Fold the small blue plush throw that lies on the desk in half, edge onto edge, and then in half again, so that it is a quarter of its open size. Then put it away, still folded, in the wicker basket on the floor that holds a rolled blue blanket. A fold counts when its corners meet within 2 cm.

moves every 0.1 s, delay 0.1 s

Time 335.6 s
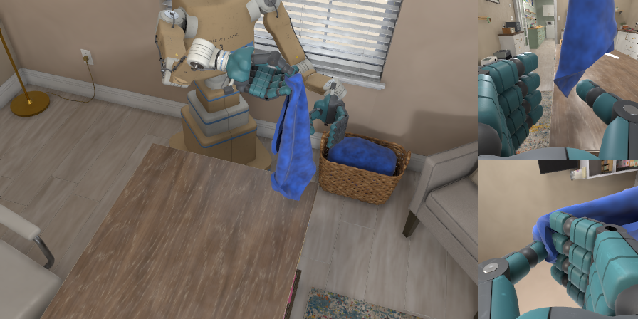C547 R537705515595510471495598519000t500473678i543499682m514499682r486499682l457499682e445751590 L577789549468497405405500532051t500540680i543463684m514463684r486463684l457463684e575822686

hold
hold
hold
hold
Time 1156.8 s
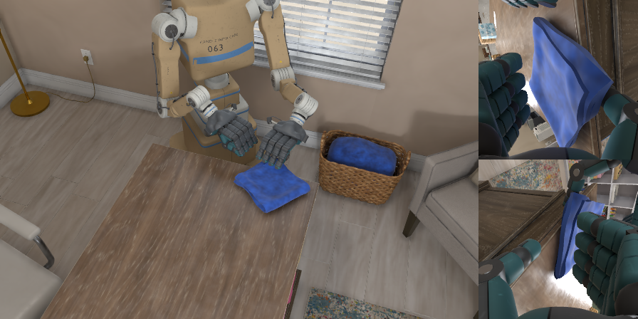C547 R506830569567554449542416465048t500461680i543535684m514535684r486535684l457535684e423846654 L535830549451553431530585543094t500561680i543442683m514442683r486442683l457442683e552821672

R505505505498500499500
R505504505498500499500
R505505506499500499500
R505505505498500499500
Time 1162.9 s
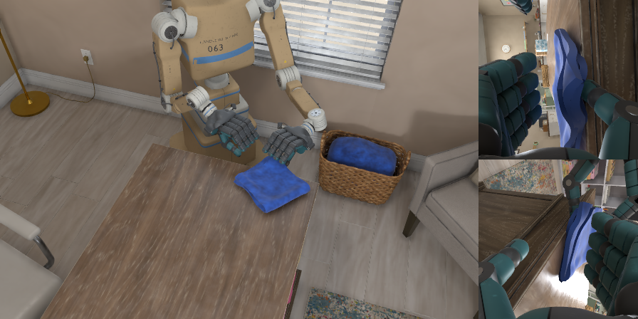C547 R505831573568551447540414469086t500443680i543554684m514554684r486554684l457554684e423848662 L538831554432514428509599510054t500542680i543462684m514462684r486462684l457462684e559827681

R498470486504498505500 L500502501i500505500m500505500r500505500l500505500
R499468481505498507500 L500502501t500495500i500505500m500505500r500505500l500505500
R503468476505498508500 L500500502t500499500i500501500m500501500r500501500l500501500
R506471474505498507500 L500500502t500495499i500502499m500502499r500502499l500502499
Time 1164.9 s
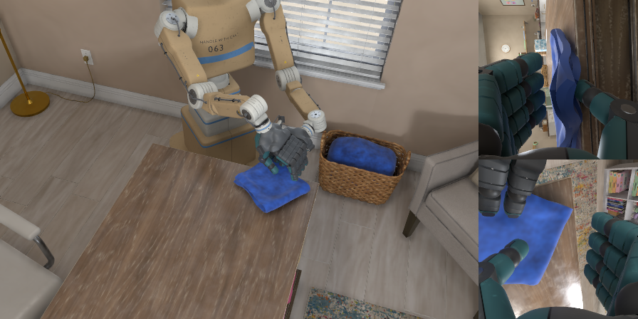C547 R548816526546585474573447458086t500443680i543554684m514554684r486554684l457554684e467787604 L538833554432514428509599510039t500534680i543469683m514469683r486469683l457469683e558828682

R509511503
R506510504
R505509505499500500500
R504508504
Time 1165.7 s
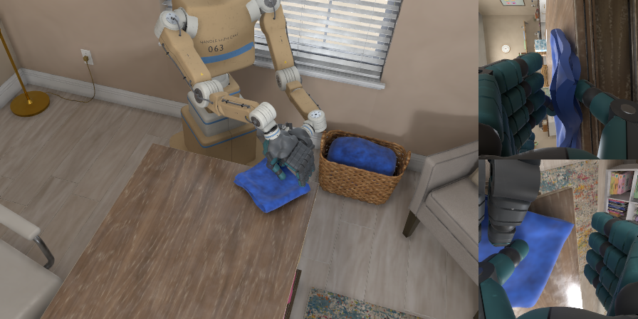C547 R553824528546585473573447458086t500443680i543554684m514554684r486554684l457554684e471789607 L538833554432514428509599510039t500534680i543469683m514469683r486469683l457469683e558828682

R499498502
hold
R499498501
R500498499
R502498496
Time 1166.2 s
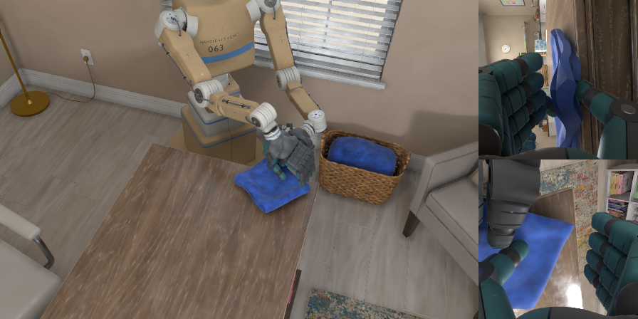C547 R554824527546585473573447458086t500443680i543554684m514554684r486554684l457554684e471789607 L538833554432514428509599510039t500534680i543469683m514469683r486469683l457469683e558828682

R503497494
R502497495
R500499498
R499502501
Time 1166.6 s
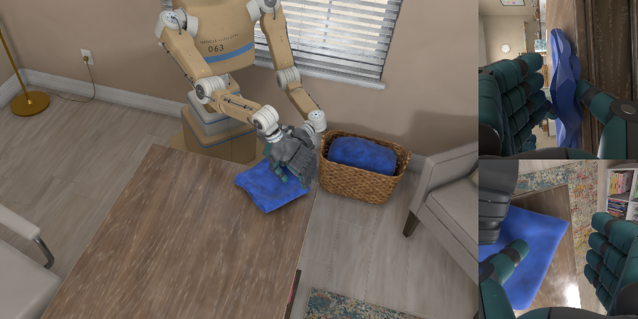C547 R555824524546585473573447458086t500443680i543554684m514554684r486554684l457554684e473783606 L538833554432514428509599510039t500534680i543469683m514469683r486469683l457469683e558828682

R499503503
R498502504
R498500504
R497500505t500499500
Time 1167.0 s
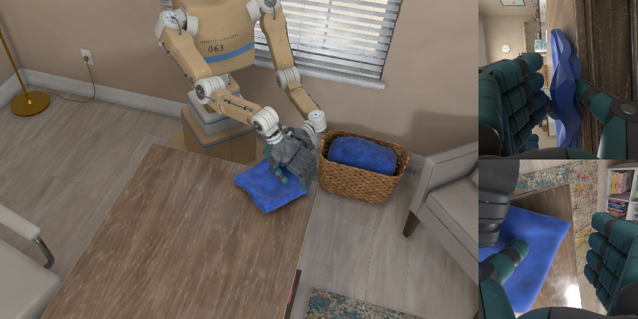C547 R555826524546584473573447458086t500443680i543554684m514554684r486554684l457554684e472784606 L538833554432514428509599510039t500534680i543469683m514469683r486469683l457469683e558828682

R497499506
R497498506
R497498506
R497499506t500498500
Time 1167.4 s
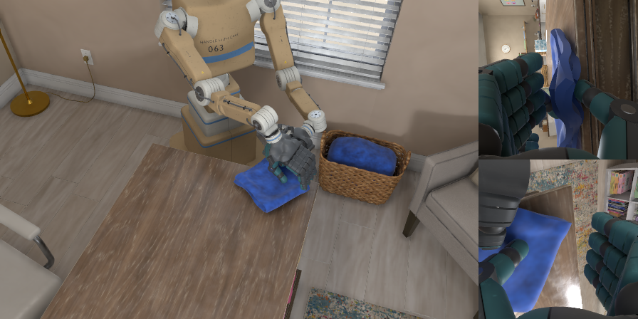C547 R555826526546584473573446458086t500443680i543554684m514554684r486554684l457554684e472787606 L538833554432514428509599510039t500534680i543469683m514469683r486469683l457469683e558828682

R497499506
R497498505
hold
hold
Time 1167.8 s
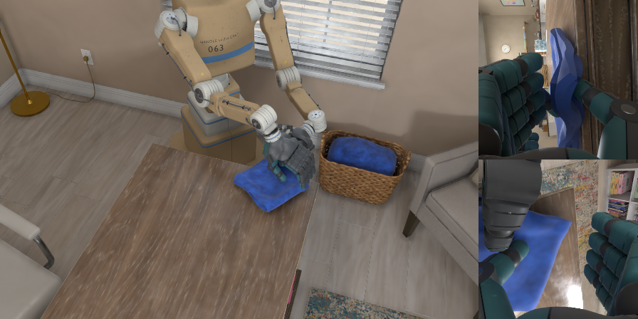C547 R554826527546585473573447458086t500443680i543554684m514554684r486554684l457554684e471789607 L538833554432514428509599510039t500534680i543469683m514469683r486469683l457469683e558828682

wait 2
R498498503t500497501
R497498503
hold
R498499502
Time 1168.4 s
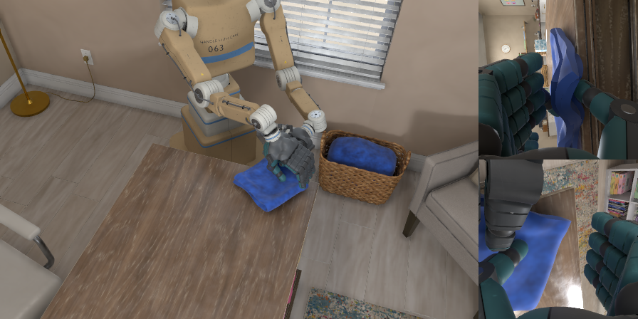C547 R554826527546584473573446458087t500442681i543554684m514554684r486554684l457554684e471790607 L538833554432514428509599510039t500534680i543469683m514469683r486469683l457469683e558828682

Rt500499500
hold
R498497502
R498491501499500499500t500499499
R499483501499500497500
R502480500498500495500
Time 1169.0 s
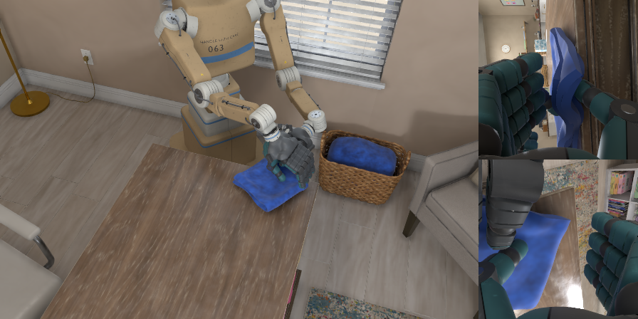C547 R553824527547584472573445458087t500441681i543554684m514554684r486554684l457554684e470790607 L538833554432514428509599510039t500534680i543469683m514469683r486469683l457469683e558828682

R505482498496500494500t500501500
R509487496495500492500
R512491494495500491500
R510495495496499492500
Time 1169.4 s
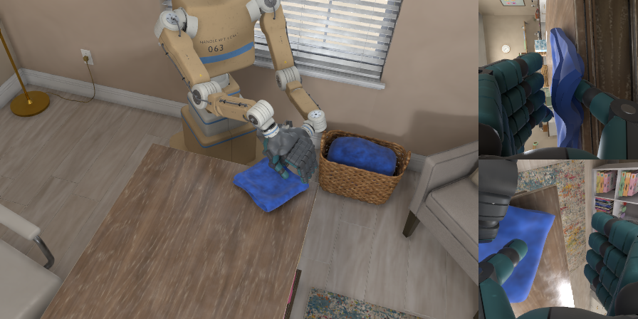C547 R557817525555577468567436461087t500441680i543554684m514554684r486554684l457554684e469792607 L538833554432514428509599510039t500534680i543469683m514469683r486469683l457469683e558828682

R507497498496499494500
R504497499497500495500
R504496500498500496500
R503496500498500496500
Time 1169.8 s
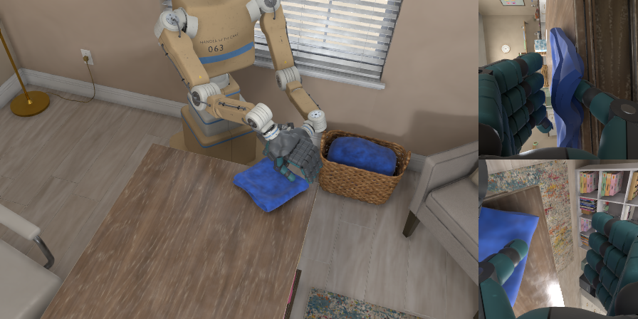C547 R560817523561570465561429465087t500442680i543554684m514554684r486554684l457554684e468794607 L538833554432514428509599510039t500534680i543469683m514469683r486469683l457469683e558828682

R503497500498500497500
R503498499498500497500
R504497499498500496500
R503498500498500497500
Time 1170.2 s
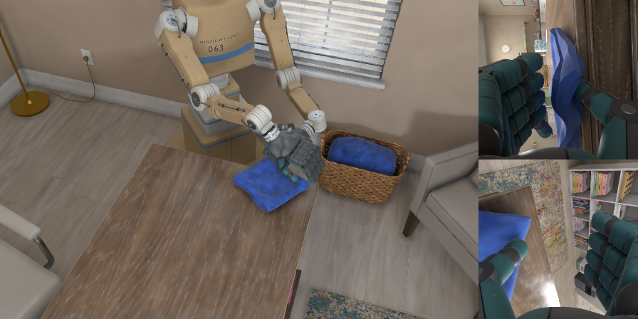C547 R562816522565566463558425467087t500442680i543554684m514554684r486554684l457554684e468795608 L538833554432514428509599510039t500534680i543469683m514469683r486469683l457469683e558828682

R503496500498500497500
R503496500498500497500
R503497499498500497500
hold
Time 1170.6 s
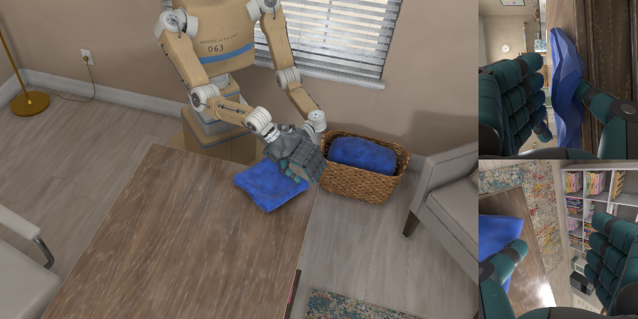C547 R564815521568562461554422469087t500442680i543554684m514554684r486554684l457554684e467796608 L538833554432514428509599510039t500534680i543469683m514469683r486469683l457469683e558828682

R499497501499500499500
R499497502
R499498502
R499499502
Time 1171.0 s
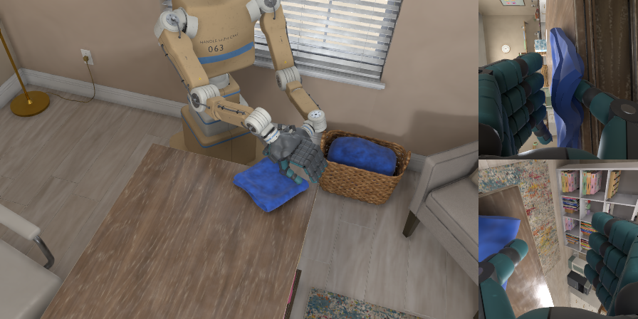C547 R564815520568561460553421470087t500442680i543554684m514554684r486554684l457554684e467797608 L538833554432514428509599510039t500534680i543469683m514469683r486469683l457469683e558828682

R499501502
R499503502
R499504502
R499504501
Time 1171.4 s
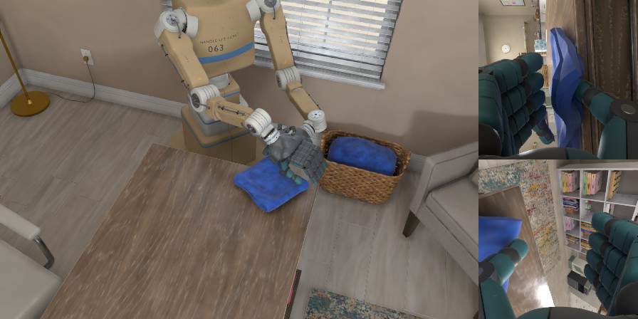C547 R564817520568561460553421470087t500442680i543554684m514554684r486554684l457554684e467797609 L538833554432514428509599510039t500534680i543469683m514469683r486469683l457469683e558828682

R499504501
R498504502
R498503503
R497500504
